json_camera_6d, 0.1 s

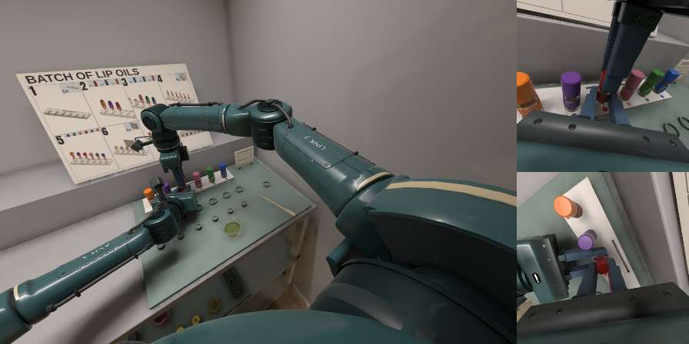R -258 25 574, 0 79 61, -32 -58 75, 21. L -257 59 594, -15 -33 93, 99 -10 13, 21. Base. Head -37 38. Camera 455, 0 -79 -61
{"right": {"position": [-0.258, 0.025, 0.574], "rotation": [-0.948, 0.198, -0.250, -0.319, -0.582, 0.748], "gripper": 0.021}, "left": {"position": [-0.257, 0.059, 0.594], "rotation": [-0.056, -0.939, -0.340, 0.986, -0.104, 0.127], "gripper": 0.021}, "base": [0.000, 0.000, 0.000], "head": [-0.654, 0.659]}

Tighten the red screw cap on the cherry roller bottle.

{"right": {"position": [-0.258, 0.024, 0.574], "rotation": [-0.993, -0.071, 0.098, 0.121, -0.609, 0.784], "gripper": 0.013}, "left": {"position": [-0.257, 0.059, 0.594], "rotation": [-0.055, -0.938, -0.341, 0.987, -0.104, 0.126], "gripper": 0.011}, "base": [0.000, 0.000, 0.000], "head": [-0.652, 0.659]}
